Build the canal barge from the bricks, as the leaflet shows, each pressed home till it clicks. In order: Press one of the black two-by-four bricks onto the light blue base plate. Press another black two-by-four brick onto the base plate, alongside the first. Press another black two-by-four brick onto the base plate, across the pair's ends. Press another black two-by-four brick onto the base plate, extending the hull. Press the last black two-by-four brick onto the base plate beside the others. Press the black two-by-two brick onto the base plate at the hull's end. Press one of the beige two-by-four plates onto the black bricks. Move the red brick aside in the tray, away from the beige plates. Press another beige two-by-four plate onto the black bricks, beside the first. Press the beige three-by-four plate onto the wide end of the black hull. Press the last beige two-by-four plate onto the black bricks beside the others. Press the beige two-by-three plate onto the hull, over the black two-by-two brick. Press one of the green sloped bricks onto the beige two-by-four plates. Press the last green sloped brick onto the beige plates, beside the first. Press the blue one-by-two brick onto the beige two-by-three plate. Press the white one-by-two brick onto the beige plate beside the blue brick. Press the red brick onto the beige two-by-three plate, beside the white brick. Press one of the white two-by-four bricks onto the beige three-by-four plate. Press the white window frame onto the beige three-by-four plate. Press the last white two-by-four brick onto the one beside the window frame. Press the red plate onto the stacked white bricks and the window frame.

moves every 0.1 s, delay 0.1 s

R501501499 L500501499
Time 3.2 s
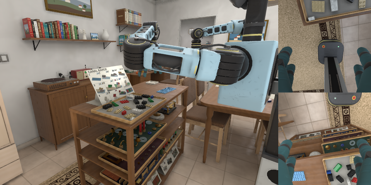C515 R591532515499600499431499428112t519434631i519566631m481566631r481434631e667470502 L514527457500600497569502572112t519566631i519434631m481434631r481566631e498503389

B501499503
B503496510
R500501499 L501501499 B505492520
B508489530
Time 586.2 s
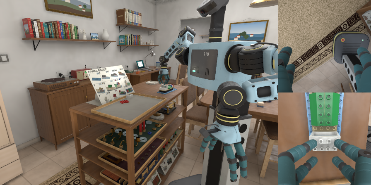C515 R555578614500600499576499435028t519480631i519524631m481522631r481479631e591473565 L567583357503600498471502596112t519566631i519434631m481434631r481566631e633510335

Rt500506500i500494500m500495500r500506500
Rt500506500i500494500m500495500r500506500
Rt500506500i500494500m500495500r500506500
Rt500506500i500494500m500495500r500506500
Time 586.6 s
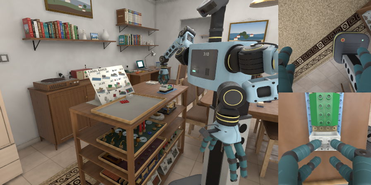C515 R555578614500600499576499435012t519488631i519516631m481515631r481487631e591473565 L567583357503600498471502596112t519566631i519434631m481434631r481566631e633510335

Rt500506500i500494500m500495500r500506500
Rt500506500i500494500m500495500r500506500
Ri500494500m500495500r500506500
Ri500494500m500495500
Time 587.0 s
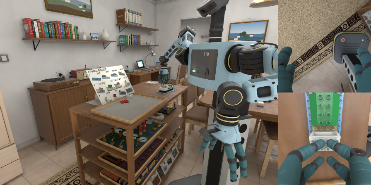C515 R555578614500600499576499435000t519494631i519510631m481511631r481492631e591473565 L567583357503600498471502596112t519566631i519434631m481434631r481566631e633510335

Ri500494500m500495500
Rt500503498i500495498m500496498r500505498
Rt500508496i500488494m500489495r500512494
Rt500513493i500480489m500482490r500520489
Rt500523486i500467476m500468478r500533476
Rm500468478
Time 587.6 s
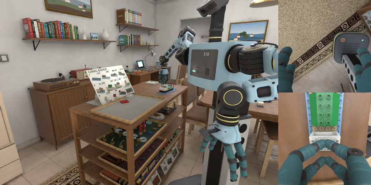C515 R555578614500600499576499435000t519496631i519506631m481507631r481497631e591473565 L567583357503600498471502596112t519566631i519434631m481434631r481566631e633510335

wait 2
R499503498
R499506498
R499508498
R499509498
R499509498
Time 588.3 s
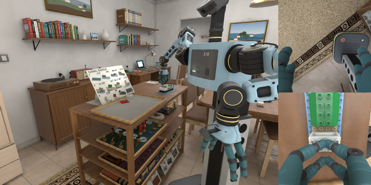C515 R555580614501600499576499435000t519497630i519506631m481506631r481497631e590474566 L567583357503600498471502596112t519566631i519434631m481434631r481566631e633510335

R499511498
R498511499
R498511499500500500500i500469478
R498512498
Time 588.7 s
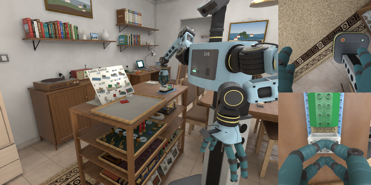C515 R555581614501600500576499435000t519496631i519506630m481506631r481497631e589474567 L567583356503600499471502596112t519566631i519434631m481434631r481566631e633509335

R498513498
hold
R498514499
hold
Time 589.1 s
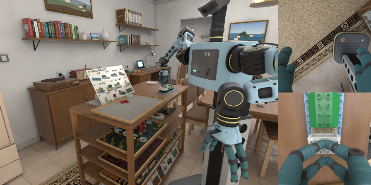C515 R555581614501600501576499435000t519497630i519505629m481506631r481497631e588474567 L567583356503600499471502596112t519566631i519434631m481434631r481566631e633510335

Ri500469480
R498514499
Rt500521487
R498515499
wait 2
R498514499
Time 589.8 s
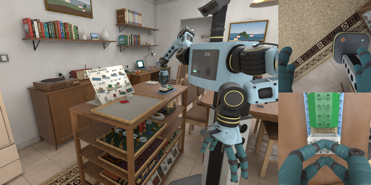C515 R555581614502600501576499435000t519496630i519505629m481506631r481497631e588474567 L567583356503600499471502596112t519566631i519434631m481434631r481566631e633510335

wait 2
R498507500499500500500
R498510499498500501500
R498508498
R497504498
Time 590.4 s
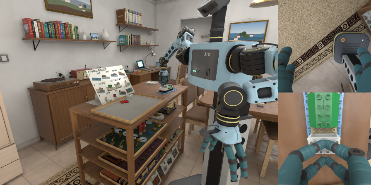C515 R555581614502600501576499435000t519497630i519505629m481506631r481497631e588474567 L567583356503600499471502596112t519566631i519434631m481434631r481566631e633510335

R496499497499499502500
R494493496499498501500
R489489493499495501500
R484485490500493501500r500531477
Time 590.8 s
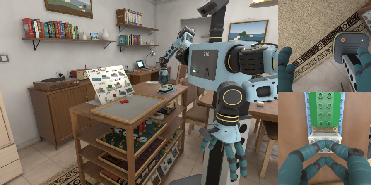C515 R554580614501600500577499436000t519497630i519506630m481506631r481497631e589474566 L567583357503600498471502596112t519566631i519434631m481434631r481566631e633510335

R479486486500491501500t500514491i500476485m500477485r500523484
R474489485500488501500t500502498i500492495m500492495r500506495
R469493483500485501500t500489501i500507500m500507500r500490500
R466496482500483500500t500492502i500506501m500506501r500492501
